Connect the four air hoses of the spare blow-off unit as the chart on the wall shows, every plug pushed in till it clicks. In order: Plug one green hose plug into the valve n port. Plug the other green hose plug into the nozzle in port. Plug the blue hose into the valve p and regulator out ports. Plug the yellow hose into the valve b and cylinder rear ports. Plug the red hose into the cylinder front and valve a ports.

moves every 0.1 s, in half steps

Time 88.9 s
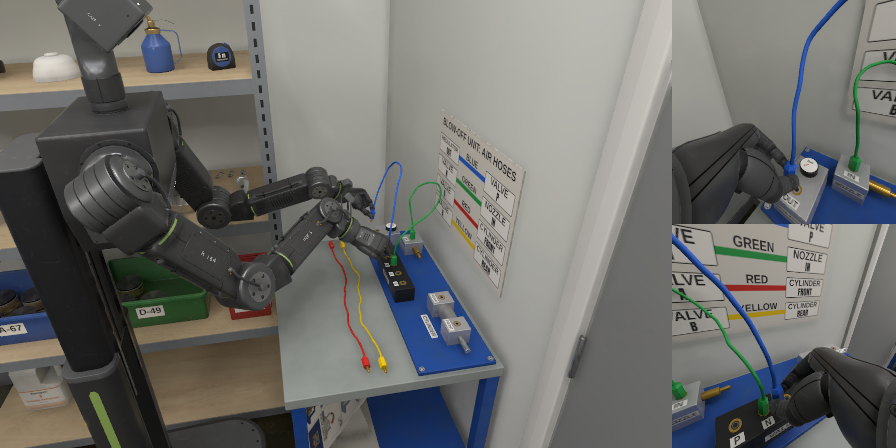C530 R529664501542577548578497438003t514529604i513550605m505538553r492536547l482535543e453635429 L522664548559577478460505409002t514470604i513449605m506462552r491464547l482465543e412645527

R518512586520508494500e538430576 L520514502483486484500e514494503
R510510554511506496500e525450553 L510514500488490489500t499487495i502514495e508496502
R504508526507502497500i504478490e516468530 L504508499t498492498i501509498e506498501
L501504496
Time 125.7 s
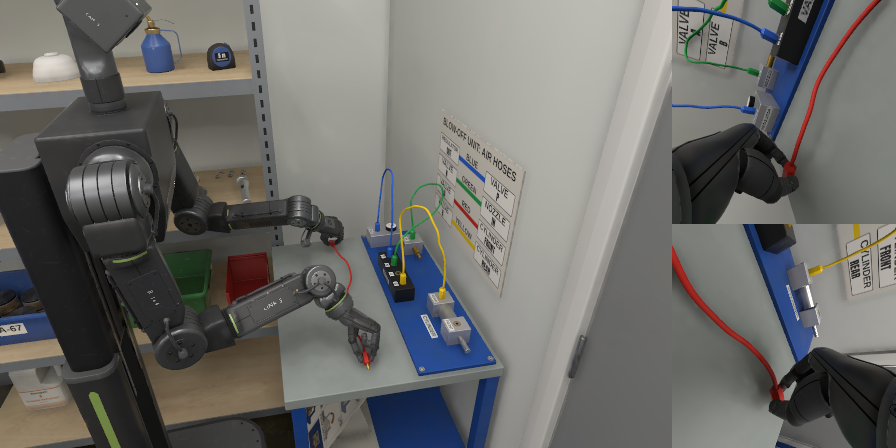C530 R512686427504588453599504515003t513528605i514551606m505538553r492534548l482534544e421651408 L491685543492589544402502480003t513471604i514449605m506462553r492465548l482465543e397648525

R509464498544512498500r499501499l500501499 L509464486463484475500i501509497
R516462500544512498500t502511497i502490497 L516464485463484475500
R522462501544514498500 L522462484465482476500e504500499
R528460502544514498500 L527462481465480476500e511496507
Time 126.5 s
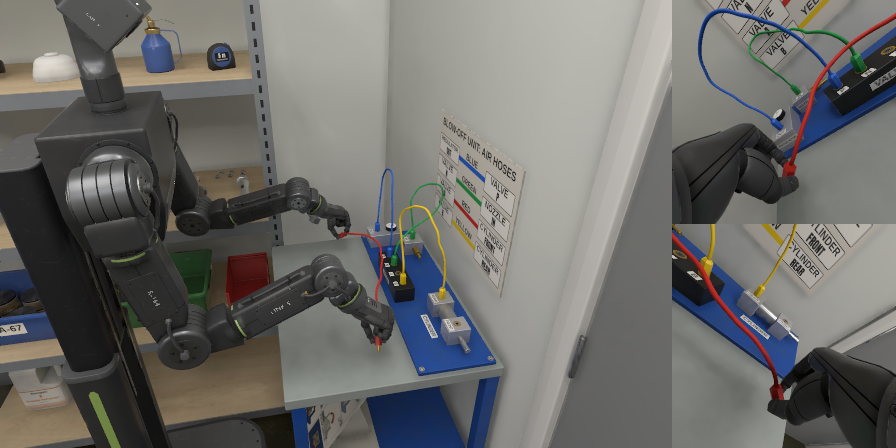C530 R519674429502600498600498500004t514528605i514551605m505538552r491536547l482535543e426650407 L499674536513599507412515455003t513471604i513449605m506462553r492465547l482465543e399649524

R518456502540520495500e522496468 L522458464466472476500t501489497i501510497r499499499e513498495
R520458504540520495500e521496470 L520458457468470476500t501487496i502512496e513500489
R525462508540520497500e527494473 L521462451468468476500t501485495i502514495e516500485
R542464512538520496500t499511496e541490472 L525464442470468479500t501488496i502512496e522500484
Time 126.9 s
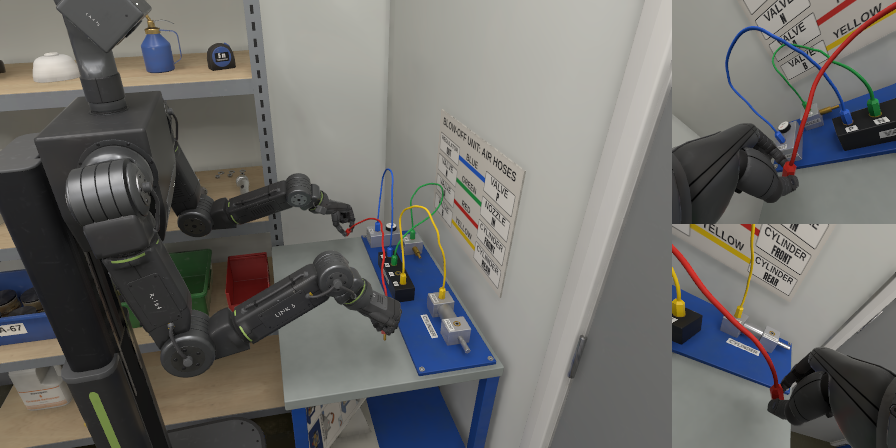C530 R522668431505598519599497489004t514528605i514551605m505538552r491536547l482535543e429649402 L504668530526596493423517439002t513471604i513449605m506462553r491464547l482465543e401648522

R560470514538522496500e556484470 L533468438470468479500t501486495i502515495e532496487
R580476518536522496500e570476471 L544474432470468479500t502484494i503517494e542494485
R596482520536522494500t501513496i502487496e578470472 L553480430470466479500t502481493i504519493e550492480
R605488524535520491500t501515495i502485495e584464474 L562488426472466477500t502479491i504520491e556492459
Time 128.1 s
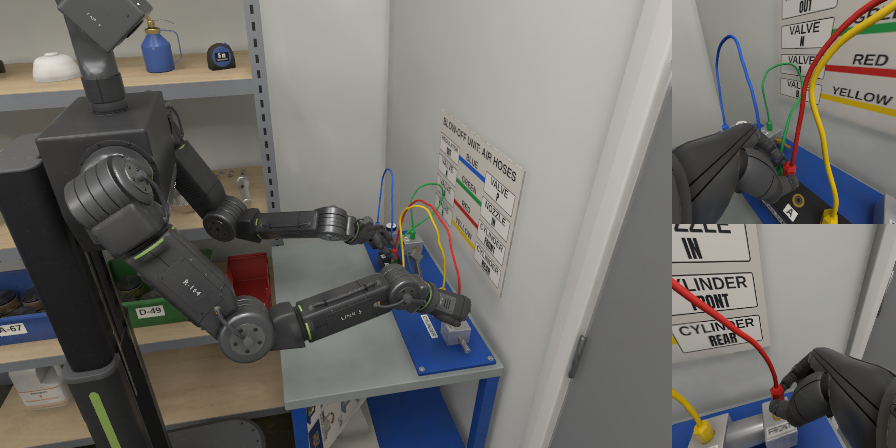C530 R562665442528573563591500459003t513529604i514550605m505538552r491536547l482535543e457637399 L533665495565573479467502406002t513470604i513449605m506462553r491464547l482465543e425642506

R507506504 L512508482e523486505
Rt503516494i502486494r500501500 L503504495497498497500t502483493i503517493e515492507
Rt502510497i501491497 L500502500t502489497i502510497
Lt501491498i501508498
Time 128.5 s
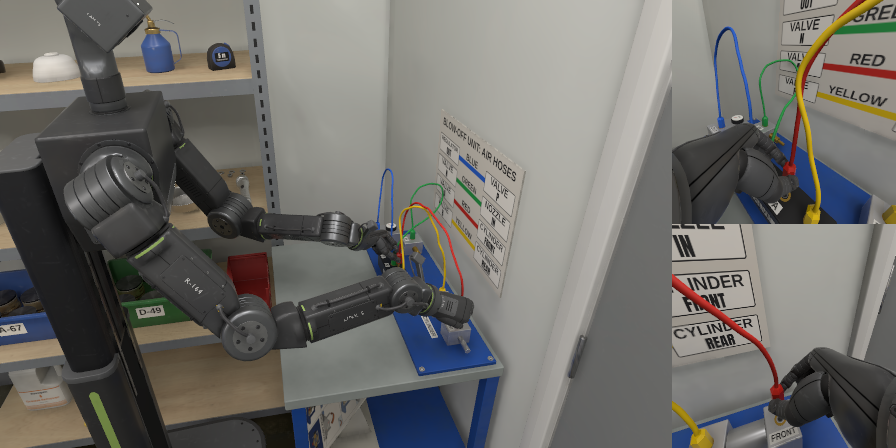C530 R563666443530571564591500458003t514529604i514551605m505538552r492536547l482535543e457637399 L535666493567571478469500405002t514471604i513449605m506462553r491464547l482465543e428640507

hold
Li501509497
hold
hold
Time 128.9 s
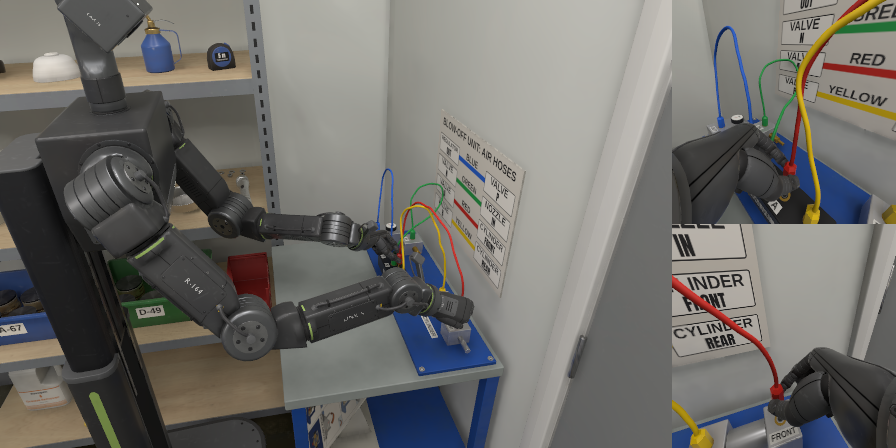C530 R563666443530571564591500458004t514528604i514551605m505538552r492536547l482535543e457637399 L535666493567571478469500405003t514471605i513449605m506462553r491464547l482465543e428640507

hold
R498498502
R497498503 L497498503
hold
hold
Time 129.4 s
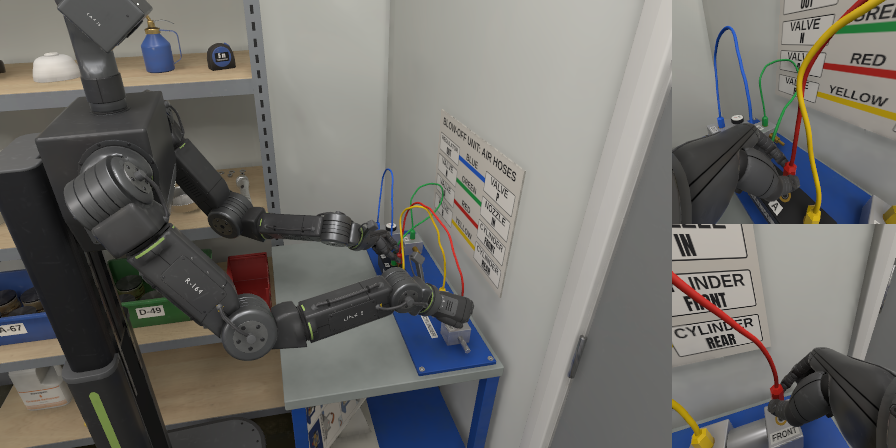C530 R563666443530571564591500458004t514528604i514551605m505538552r492536547l482535543e458637399 L535666493567571478469500405003t514471605i513449605m506462553r491464547l482465543e428640507

hold
hold
R496508499 L496508501
R496518499 L495518503e504496509
R496526499 L495526503e507496514
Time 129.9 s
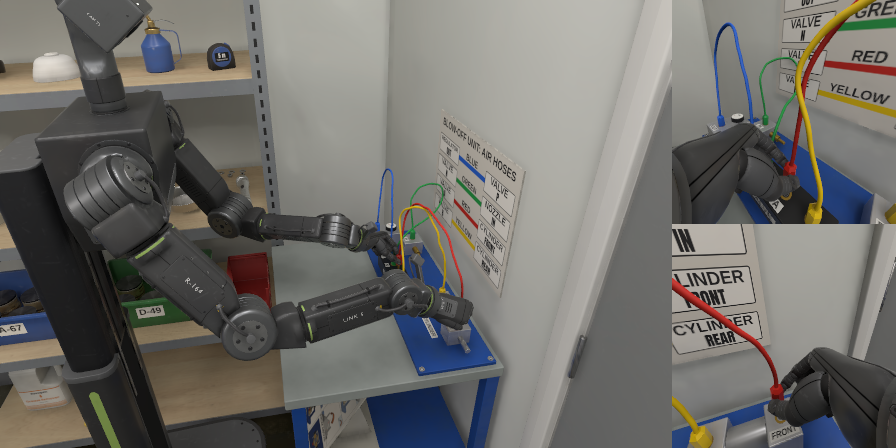C530 R563668443530571564591500458004t514528604i514551605m505538552r492536547l482535543e457637400 L535668493567571478469500405003t514471605i513449605m506462553r491464547l482465543e428640507

R496526499 L497526503e509494516
R496520499 L497522503e508496510
R496516499e505496495 L497516503e507496506
R498512500e508494492 L498512502t499490496
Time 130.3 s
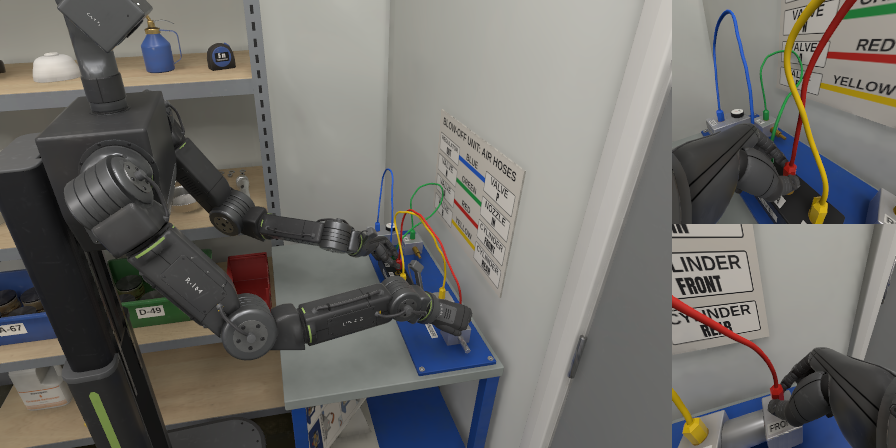C530 R563672443530571564591500458004t514528604i514551605m505538552r492536547l482535543e457637400 L535671493567571478469500405003t514471605i513449605m506462553r491464547l482465543e428640509

R498508500e510492490 L498508502
R498506502 L498506502
R498504502 L498506502
R498504502
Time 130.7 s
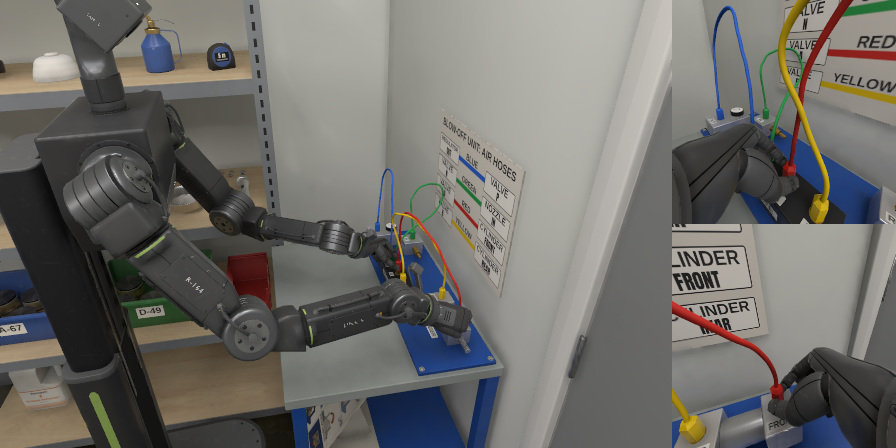C530 R563673443530571564591500458003t515528604i514551605m505538552r492536547l482535543e458636398 L535672493568570478469500405003t513471604i513449605m506462553r491464547l482465543e428640510

Li502510497
Rt499513496i501488496 Lt500488496i502512496
Rt500515495i502485495 Lt500485495i502514495
Rt500517494i502483494 Lt501483494i503517493
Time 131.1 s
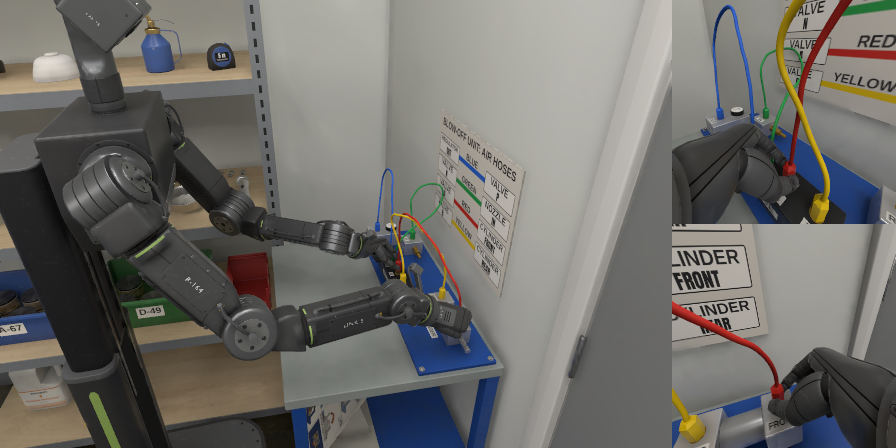C530 R563673443530571564591500458003t514529604i513551605m505538552r492536547l482535543e458636398 L535673493568570478469500405002t514471604i513449605m506462553r491464547l482465543e428640510

Rt500519493i503481492 Lt501481493i504518492
Rt501521492i504479491 Lt501480492i504520491
Rt501521491i504478490 Lt500479491
hold
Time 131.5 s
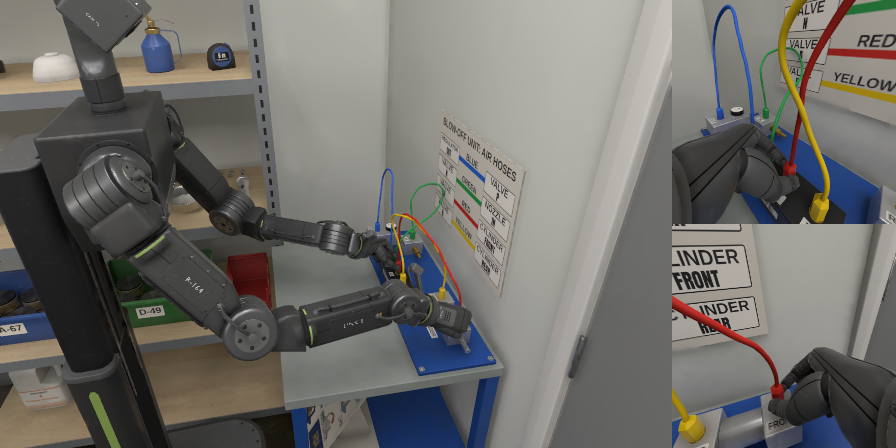C530 R563673443530571564591500458002t514529604i514550605m505538552r492536547l482535543e458636398 L535673493567571478469500405002t514471604i513450605m506462553r491464547l482465543e428640510

Rt502528486i505472485 L500502502t502472486i505525487
R498502502t502530485i505471484 L500504502t502471485i505527486
R497506503i505470483 L500508500t502471485i506527485
R497510503 L500510500t502471485i505528485
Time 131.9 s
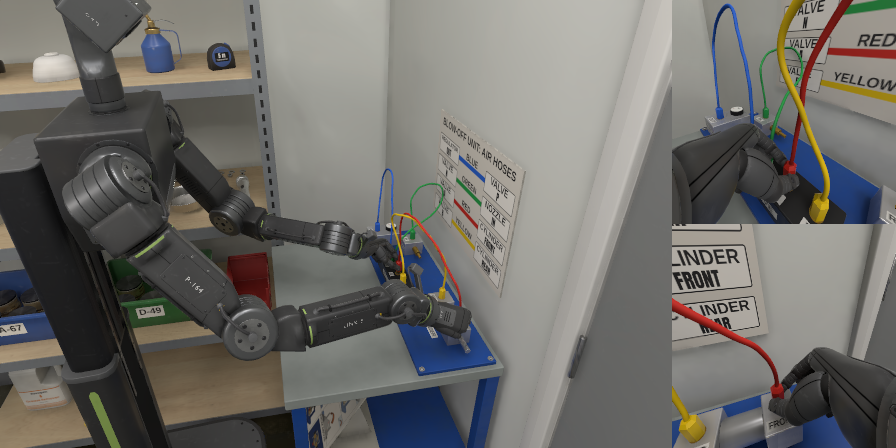C530 R563673443530571564591500458002t514530604i513550605m505538552r492536547l482535543e458636398 L535673493568570478469500405001t514470604i513450605m506462553r491464547l482465543e429640509

R495514503 L500514502
R495516503 L500516502
R497516503 L500516502
R497512503
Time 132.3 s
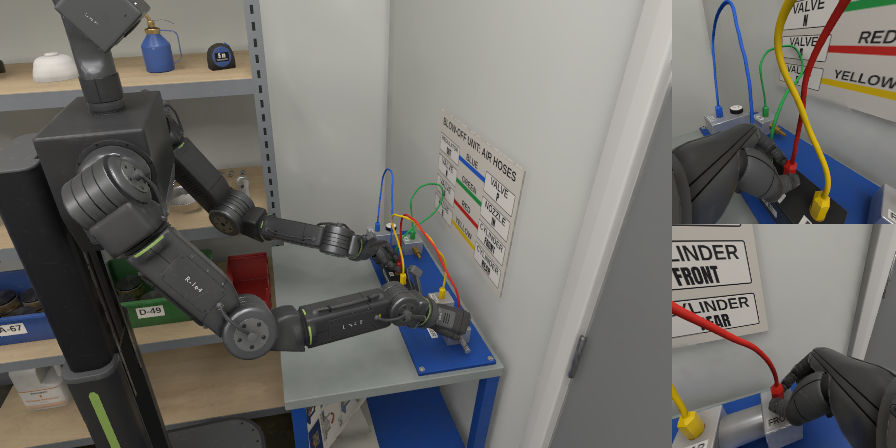C530 R563674443530571564591499458002t514530604i514550605m505538552r492536547l482535543e458636399 L535674493568570478469500405001t515470604i514450605m506462553r491464547l482465543e429640509

L500512502
hold
hold
hold
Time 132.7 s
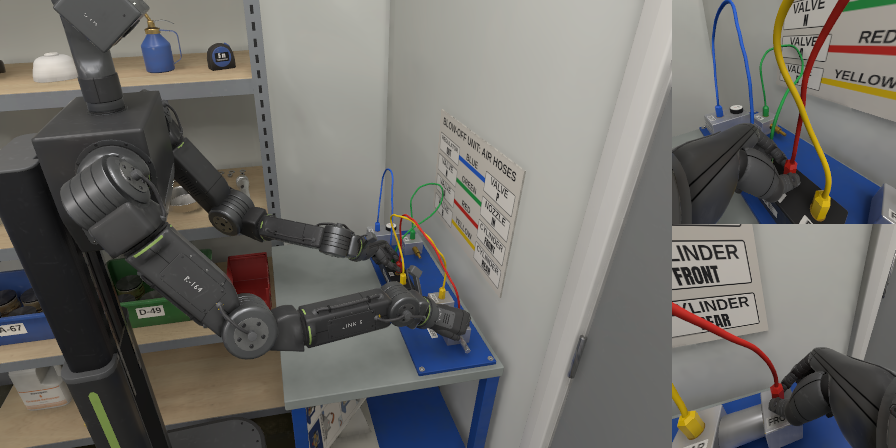C530 R563675443531571564591499458002t514530604i514550605m505538552r492536547l482535543e458636399 L535674493568570478469500405001t516470604i514450605m506462553r491464547l482465543e429640509

R498506502t501516494i503484493 L500506502t499485494i502515494
R497502503t499500500i500499500 L500502502t499500500i500501500
R497498503t500499500i499501500 L500498502t500501500i500499500
R500492502t499499500i499501500 L500494500t500501500i500498500
